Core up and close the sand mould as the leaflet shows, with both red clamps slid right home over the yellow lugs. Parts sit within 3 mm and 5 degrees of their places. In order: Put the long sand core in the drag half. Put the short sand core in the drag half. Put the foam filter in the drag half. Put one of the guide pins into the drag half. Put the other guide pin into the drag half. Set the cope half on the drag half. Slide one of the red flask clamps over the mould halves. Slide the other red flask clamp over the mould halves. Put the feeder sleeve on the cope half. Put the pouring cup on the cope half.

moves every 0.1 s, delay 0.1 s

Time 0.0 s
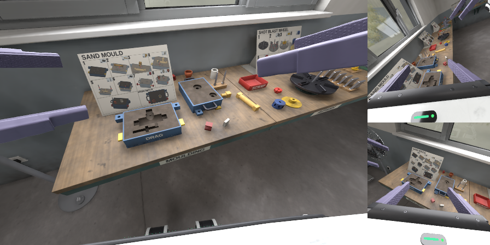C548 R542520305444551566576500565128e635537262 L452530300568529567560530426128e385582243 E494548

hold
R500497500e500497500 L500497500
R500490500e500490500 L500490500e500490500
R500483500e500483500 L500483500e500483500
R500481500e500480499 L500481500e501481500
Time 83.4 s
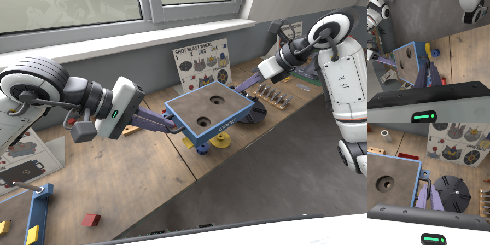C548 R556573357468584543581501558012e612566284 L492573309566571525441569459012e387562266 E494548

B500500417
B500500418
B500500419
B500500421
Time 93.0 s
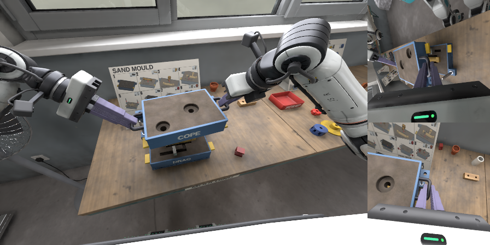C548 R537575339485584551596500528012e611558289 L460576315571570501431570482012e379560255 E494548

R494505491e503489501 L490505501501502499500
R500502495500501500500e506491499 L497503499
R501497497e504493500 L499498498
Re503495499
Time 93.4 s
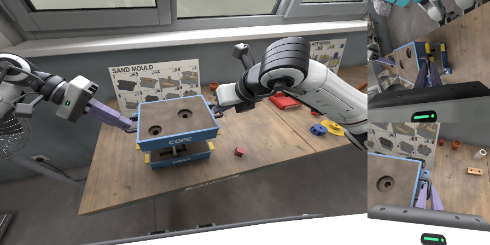C548 R534580336488585551597500523012e610553290 L456580316571570498430570485012e379561254 E494548

hold
hold
hold
R501495498502501500500 L499495499
R502498498502501501500 L499497499501500500500
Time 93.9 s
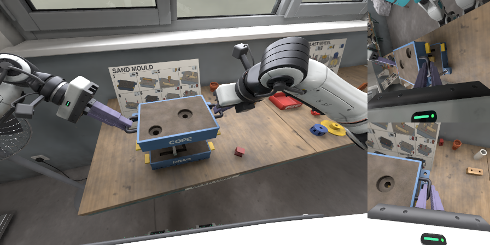C548 R534580336487585551597500523012e610553290 L456580316571571498430570485012e379562254 E494548

R502502499503500502500 L500500499502499500500
R503504499 L501502498502499501500
R502505498502500501500 L500504498
R501506498e504501496 L499506498
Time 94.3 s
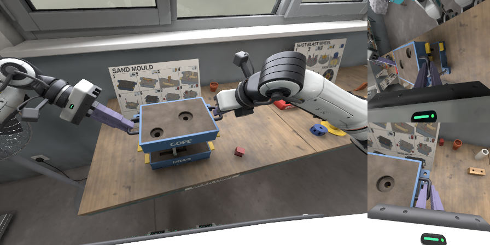C548 R534584337485584553597502524012e613555288 L457583317569572500429569486012e379562254 E494548

R500507498e503501497 L498507498
R501507498e503504496 L498508498
R501510497e503507495 L499511498
R501513497e503507494 L499515498
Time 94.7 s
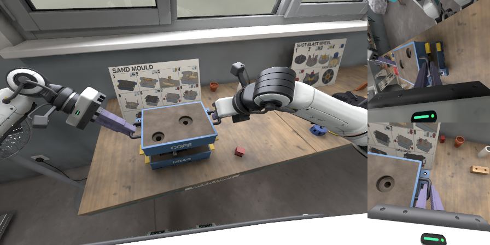C548 R534590337485583553597502524012e614557286 L457590317569572500429569486012e379564252 E494548

R501515497e503507494 L498516498
R501514498e504506494 L498515498
R501511498e503505495 L498512498
R501506498e502504496 L499508498
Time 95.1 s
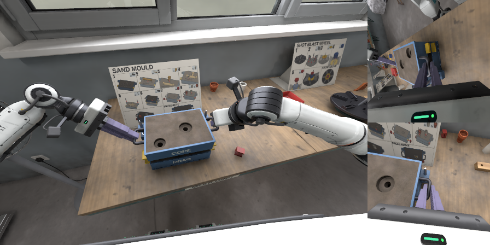C548 R534600337485584553597502524012e615561283 L457599317569572500429569486012e379567250 E494548

R501504498e500502498 L499505498
R501503497e501501498 L499504498
R501501497e501502498 L499502498
R501499498e500500499 L499500498
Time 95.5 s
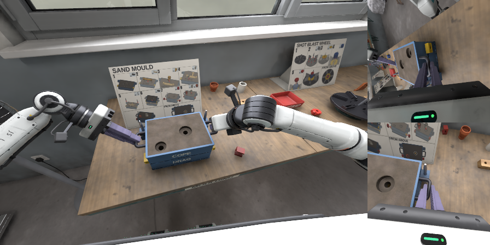C548 R535605337485584553597502524012e616563281 L457604317569572500429569486012e380569249 E494548

R501497498e501500499 L498498498
Re501500499 L498498498
hold
hold
R500494497 L498494499
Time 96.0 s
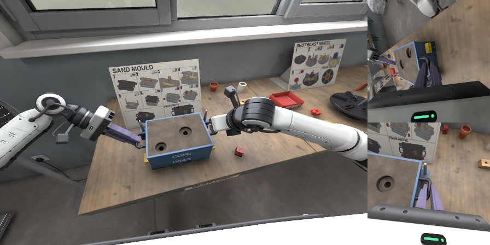C548 R534606337485583553597502524012e616563281 L457605317570572500429569486012e380569249 E494548

hold
hold
R501494498
R500493497
hold
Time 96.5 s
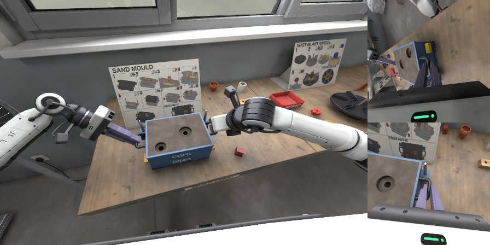C548 R534606337486583553597502524012e616563281 L457605317569572500429569486012e380569249 E494548

hold
hold
R500499499500500500518 L500499498500500500518
hold
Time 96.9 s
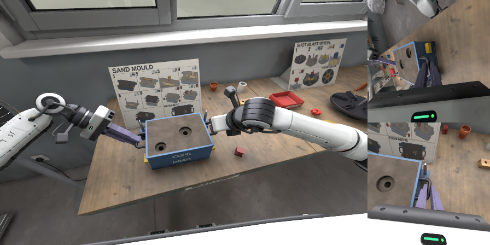C548 R534606337486583553597502524012e615563281 L457605317569572500429569486012e380569249 E494548

hold
hold
hold
hold
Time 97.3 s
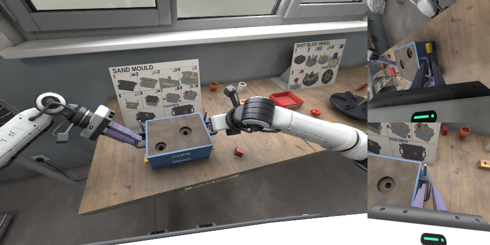C548 R534605338485583554597502524030e615564282 L457604317570572500429569487030e380569249 E494548

R501500498 L498501500
R502492495500500500500 L495493500500500500500
R503482492501499500526 L490484500500499499530
R504471490501496500500 L485475501498496498500
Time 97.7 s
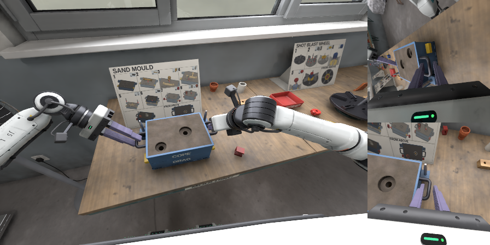C548 R535604337485583554597502524030e616563282 L456603317570572500429569487030e379569249 E494548

R505466490500491501500 L482471504496493497500
R505472494500486502500 L487479507495489496500
R505482498499482502500 L492489508493485494500
R506487500499481502500 L495495509492484493500
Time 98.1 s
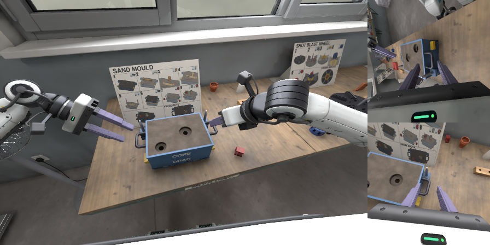C548 R537591333477582552593503536056e622556278 L450593319572569505434571476060e376565247 E494548

R506488499500481502500 L495496510492483494500
R506490499501481502500 L495496509492483494500
R506491499501481503500 L494495509493484494500
R507493499500481503500 L493496509493484494500
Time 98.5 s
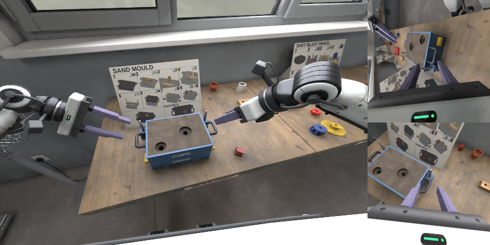C548 R539586333461581543579505561056e630550269 L447591323576563516450572452060e374564242 E494548

R507495499500481502500 L494496509493484493500
R507496499501481502500 L494496509493484493500
R506497498501481502500 L494496510492483494500
R507499498500481502500 L493496510492483494500
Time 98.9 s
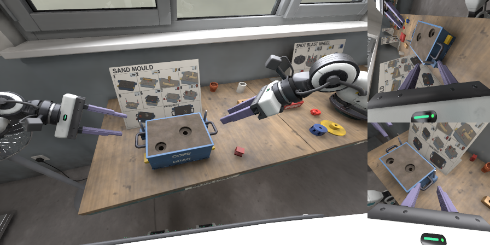C548 R542583332447579530558507581056e633547263 L444589327577557528472570434060e372562237 E494548

R507500498500481502500 L493496509493484494500
R507500498500480502500 L493496509493484494500
R507499498501480502500 L493496510493484493500
R507499497501481502500 L492497510493483493500
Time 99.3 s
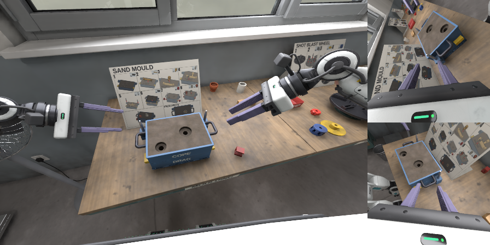C548 R545583331438577513531509594056e632549265 L442588331573555540496563422060e370559232 E494548

R508500497500481502500 L492497509492483494500
R508500497500481502500 L492496509492484494500
R508499498501481502500 L492496510493484494500
R508499498501481502500 L492497509493484494500
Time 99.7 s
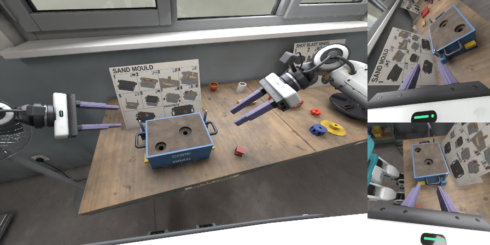C548 R549583330434575495502509600056e629552270 L438586335567553552522552418060e369556229 E494548

R509500498500481502500 L492497508492484493500
R509501497500481502500 L492497509492483493500
R509501497500481502500 L492497509493483494500
R510501498500481501500 L492497508493484494500
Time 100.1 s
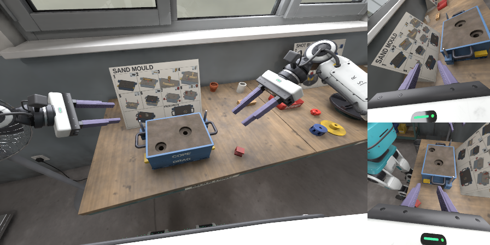C548 R553583329435572476473508596056e623554278 L434585339558554561547539421060e368553228 E494548

R511503498501481501500e487493518 L492498508492484494500
R510505498501481502500e490487515 L492498508492483493500
R511507498500482502500e489487515 L492498508492483493500
R511510498500482502500e487490515 L491497508492484494500
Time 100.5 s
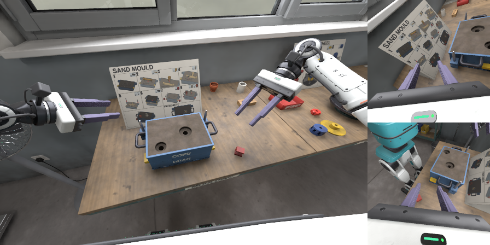C548 R557584328443571458446506584056e617552285 L431584343547556568569525432060e368552229 E494548

R511513498501481502500e487486516 L491498508493484494500
R512517498501481502500e488479515 L492498507493483493500
R512520498501481502500e485481516 L492498507492483493500
R512525499501481501500e481487516 L493497507493485495500
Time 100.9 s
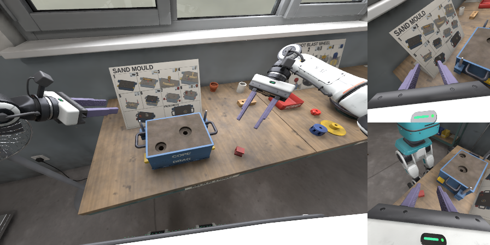C548 R562590327454569444424503565056e611545292 L427583346535560572586511450060e368553232 E494548

R511530497501482501500e481493515 L494498505495488496500
R508535495501485501500e485502510 L496499503497492497500
R504537493501490501500e491510505 L497500502498496498500
R501528494501495500500 L499500501499498499500
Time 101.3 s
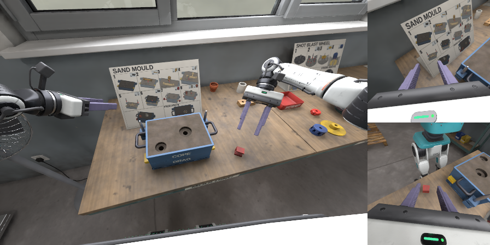C548 R567602326469568434410500543056e604543298 L425582348526564572594501466060e370556236 E494548

R500516497
R500506499
R500502500500500500500
R500500500
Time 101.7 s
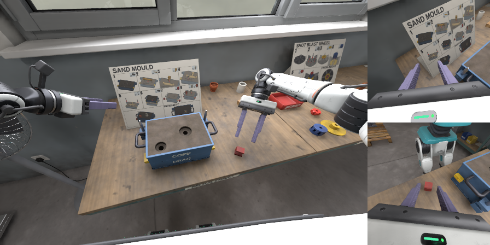C548 R567610324471568433408500539056e603545298 L424582349525564572595500468060e370556237 E494548

hold
hold
hold
R500501501
R500502502
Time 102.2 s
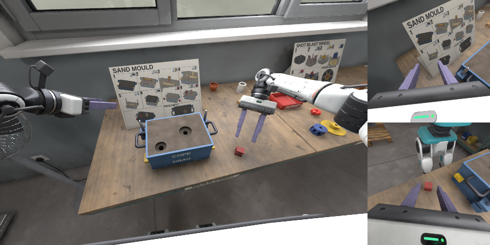C548 R567610324471568433408500539056e603545298 L424582349525564572595500467060e370556237 E494548

hold
hold
R499508496
R497517492
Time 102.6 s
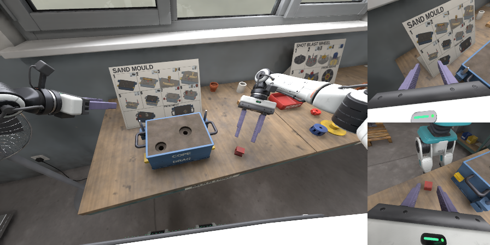C548 R567611324471568433408500539056e602546299 L424582349525564572595500467060e370556237 E494548

R496521490
R496521490
R497516493
R498509496
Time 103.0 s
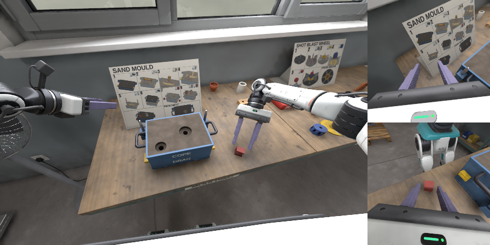C548 R565620320472568433408500539056e603549297 L424582349525564572595500467060e370556237 E494548

R499504498
hold
hold
R500500500500500500467
hold
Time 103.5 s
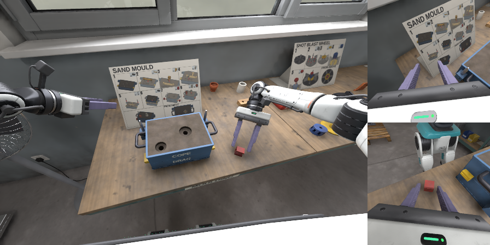C548 R565622319471568433408500539056e604550297 L424582349525564572595500467060e370556237 E494548

hold
hold
hold
hold
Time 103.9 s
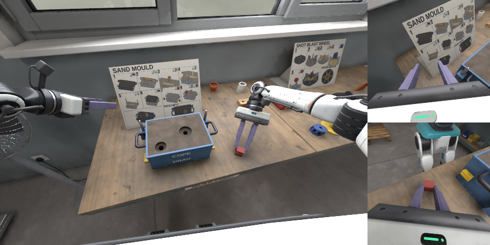C548 R565622319471568433408500539032e604550296 L424582349525564572595500467060e370556237 E494548

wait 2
R500492500
R499483500
R498470501500503500500
R496464500499506500500
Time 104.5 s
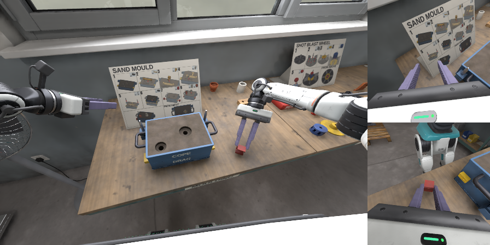C548 R564617319471569433408500540032e605549296 L424582349525564572595500467060e370556237 E494548

R492472501500511501500
R488487501500516501500
R486497502499519501500e516496487
R486500502499520501500
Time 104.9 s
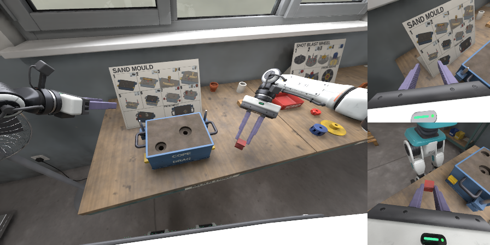C548 R561607320459569440418500557032e612544292 L424582349525564572594500467060e370556237 E494548

R487501502500520500500
R488502502500519500500
R488501503500519501500
R488501503500519501500
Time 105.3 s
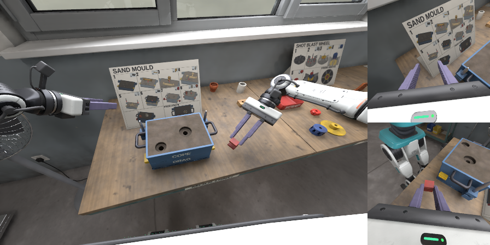C548 R555609321443569455438500578032e620544284 L424582349525564572595500467060e370556237 E494548

R488501503499519500500
R488501503499519500500
R488501503500518500500
R487503502500516500500
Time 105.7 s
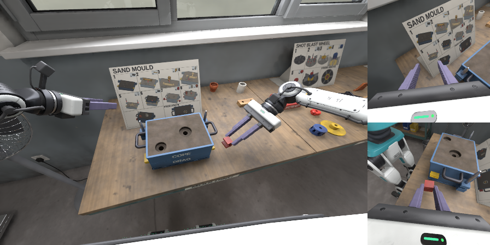C548 R549609322432568473463500593032e626544276 L424582349525564572595500467060e370556237 E494548

R484506500500511501500
R481508498500506501500
R485506498500503500500
R492503498
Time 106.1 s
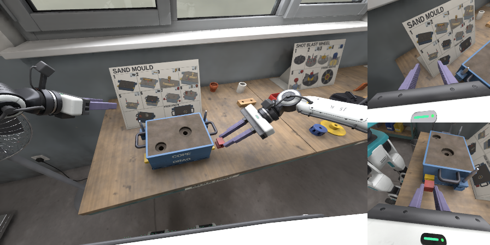C548 R542612322429568483477500597032e629544272 L424582349525564572595500467060e370556237 E494548

hold
R499500499
hold
hold
hold
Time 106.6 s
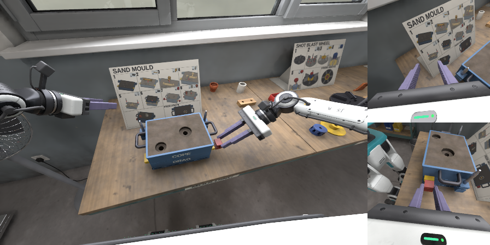C548 R541613322429568484478500597032e629544272 L424582349525564572595500467060e370556237 E494548

R498500499
R496500498
R495500497
R496500498
R496500499
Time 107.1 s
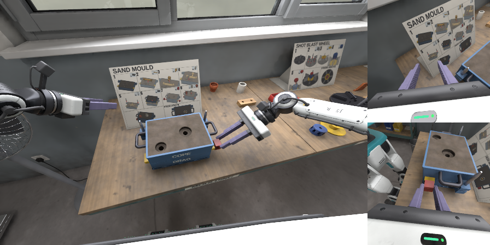C548 R539613321429568484478500597032e628545273 L424582349525564572595500467060e370556237 E494548

R495500499
R495499499
R495500499
R495500499
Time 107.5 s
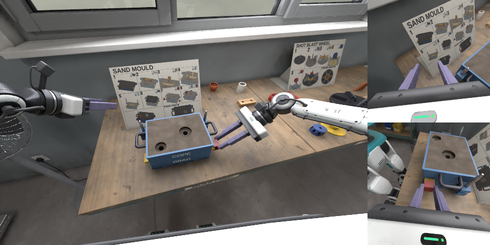C548 R537613320429568484478500597032e628545273 L424582349525564572595500467060e370556237 E494548

R495500498
R495500499
R495500499
R495500499
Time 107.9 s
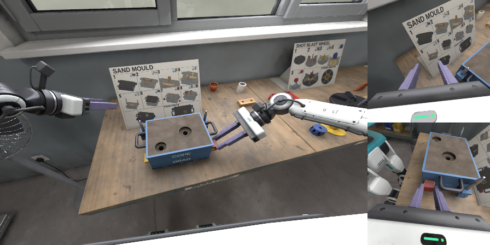C548 R535613320429568484478500597032e628545274 L424582349525564572595500467060e370556237 E494548

hold
hold
R500500500
hold
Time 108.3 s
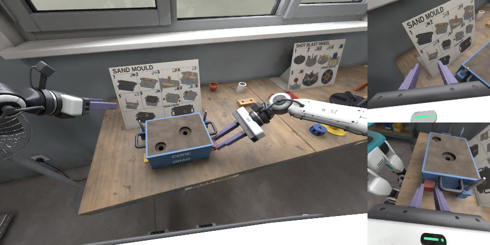C548 R535613320429569484478500597032e627545274 L424582349525564572595500467060e370556237 E494548

hold
hold
R499500500500500500514
R499500500500500500509
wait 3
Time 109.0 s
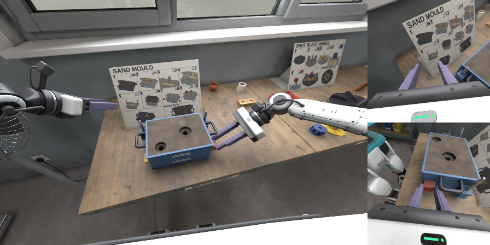C548 R535613320429568484478500597045e627545274 L424582349525564572595500467060e370556237 E494548

hold
hold
R505498501
R512494502
R520486504
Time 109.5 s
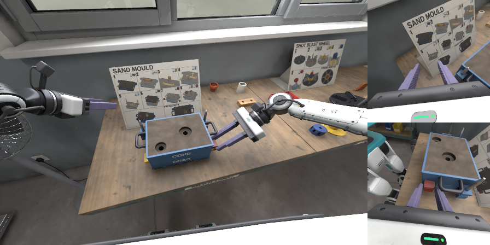C548 R535613320429568483478500597041e628545274 L424582349525564572595500467060e370556237 E494548

R527478506500500500512
R524467506
R513456503
R504454500
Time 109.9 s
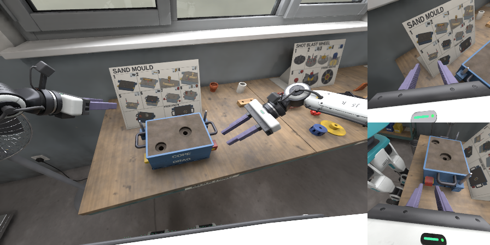C548 R545603322429568484478500598041e631542269 L424582349525564572595500467060e370556237 E494548

R501459500
R500470500
R500481500
R499490500
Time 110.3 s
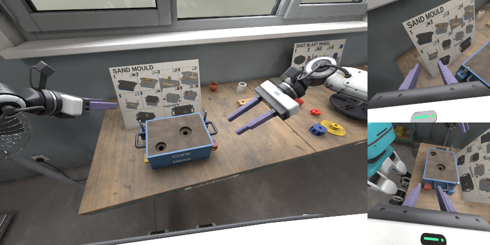C548 R546585322429569484478500598053e632538268 L424582349525564572595500467060e370556237 E494548

R499496500
hold
hold
B501500501
B505500510
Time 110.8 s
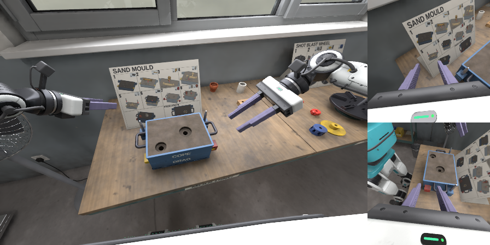C548 R546583322429568484478500598053e632537268 L424582349525564572595500467060e370556237 E494548

B514500526
L498501501 B522501543
B529501556
R499500501 L498501500 B533502563
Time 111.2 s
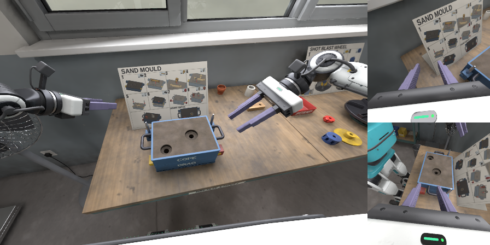C548 R546583322429568484478500598053e632537268 L424582349525564572595500467060e370556237 E494548

B534502564
R499500500 B531502560
B526501552
B519501539
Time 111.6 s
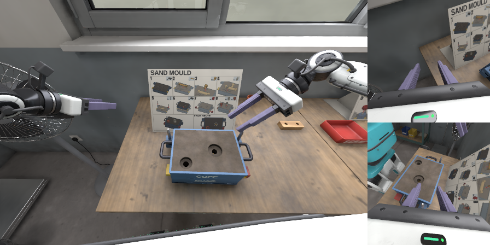C548 R546583322429568483478500597053e632537268 L424583348525564572595500467060e370555236 E494548

B511501522
R501500499 L501499500
R502500499 L502499500
hold
